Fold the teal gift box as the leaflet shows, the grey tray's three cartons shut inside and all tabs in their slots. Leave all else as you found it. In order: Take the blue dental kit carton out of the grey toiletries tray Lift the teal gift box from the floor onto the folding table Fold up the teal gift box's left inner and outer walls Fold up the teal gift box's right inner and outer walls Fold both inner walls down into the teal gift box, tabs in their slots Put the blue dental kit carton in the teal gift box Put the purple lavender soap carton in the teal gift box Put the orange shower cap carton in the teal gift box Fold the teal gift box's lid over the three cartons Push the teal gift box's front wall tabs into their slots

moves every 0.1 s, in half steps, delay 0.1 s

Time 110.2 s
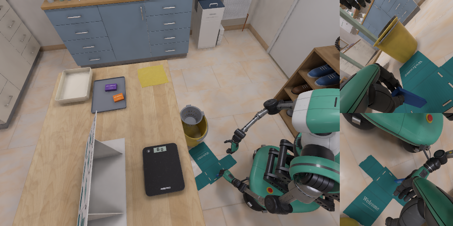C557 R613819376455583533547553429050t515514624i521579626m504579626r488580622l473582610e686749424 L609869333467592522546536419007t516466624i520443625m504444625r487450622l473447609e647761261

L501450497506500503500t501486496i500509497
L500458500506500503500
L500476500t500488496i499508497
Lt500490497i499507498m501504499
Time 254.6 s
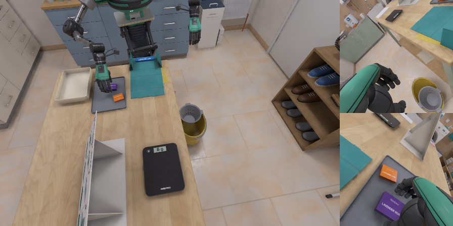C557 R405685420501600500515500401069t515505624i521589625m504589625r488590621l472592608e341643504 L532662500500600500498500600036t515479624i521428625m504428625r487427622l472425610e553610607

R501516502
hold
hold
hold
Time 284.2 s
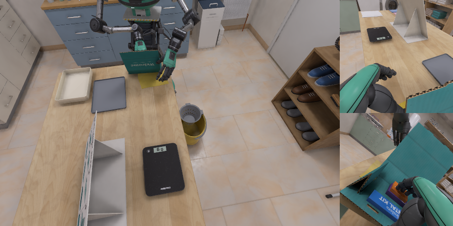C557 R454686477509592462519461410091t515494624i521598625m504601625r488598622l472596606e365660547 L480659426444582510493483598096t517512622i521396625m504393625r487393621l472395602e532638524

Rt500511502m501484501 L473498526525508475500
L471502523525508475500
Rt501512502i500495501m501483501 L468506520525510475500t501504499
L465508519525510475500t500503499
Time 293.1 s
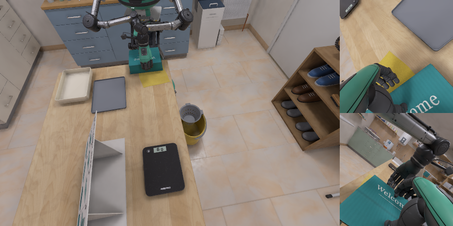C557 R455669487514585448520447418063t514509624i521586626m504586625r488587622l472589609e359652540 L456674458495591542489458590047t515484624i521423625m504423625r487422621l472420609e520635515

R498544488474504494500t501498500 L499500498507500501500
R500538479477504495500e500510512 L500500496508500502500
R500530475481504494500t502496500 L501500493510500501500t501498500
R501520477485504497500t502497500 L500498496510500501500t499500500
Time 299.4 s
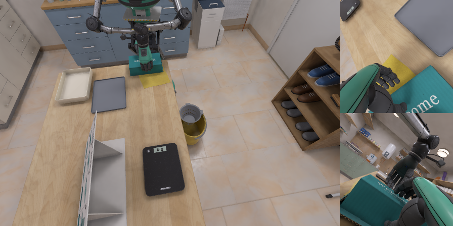C557 R454675478515568428513427433063t515507624i521585626m503585625r488587622l472589609e359654542 L457670452495591542489458590045t515483625i521423626m504423625r487422621l472420609e519631513

R441446505i500501500 L559454520
R428446501e427462513 L570454528
R418446497e423454517 L578454530
R419448494e424452524 L576456531
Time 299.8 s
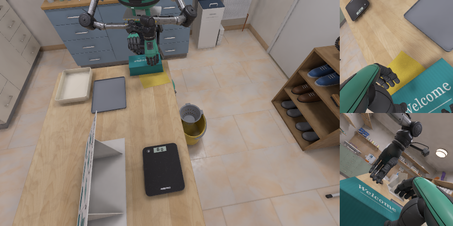C557 R439662478515568428513427433064t515507624i521586626m504586625r488587622l472589609e344646545 L473659457495591542489458590045t515484625i521423626m504423625r487422621l472420609e531629517

R432454496e437456526 L566462528
R449464498e454466521 L549470523
R473482501 L526484513
hold
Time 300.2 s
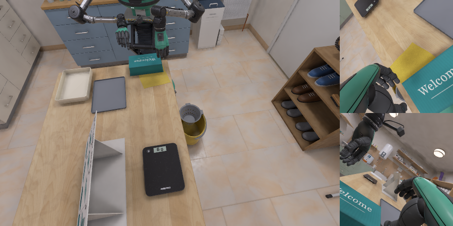C557 R428655478515568428513427433064t515507624i521586626m504586625r488587622l472589609e334639549 L483653461495591542489458590045t515484625i521423626m504423625r487422621l472420609e539627522

R499500498
hold
L500498500
hold
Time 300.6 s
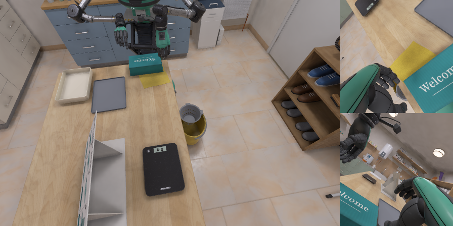C557 R427655478515568428513427433064t515507624i521586626m504586625r488587622l472589609e334639549 L483653461495591542489458590045t515484625i521423626m504423625r487422621l472420609e539626522

hold
hold
hold
hold
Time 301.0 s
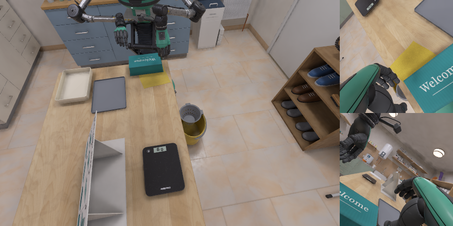C557 R427655478515568428513427433064t515507624i521586626m504586625r488587622l472589609e334639549 L483653461495591542489458590045t515484625i521423626m504423625r487422621l472420609e539626522

hold
hold
hold
L500500500
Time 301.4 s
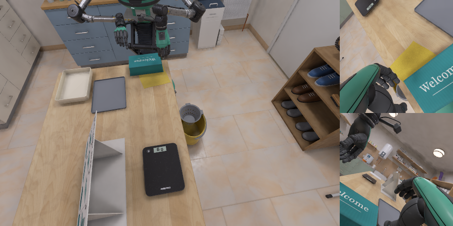C557 R428655478515568428513427433064t515507624i521586626m504586625r488587622l472589609e334639549 L483653461495591542489458590045t515484625i521423626m504423625r487422621l472420609e539626522

done
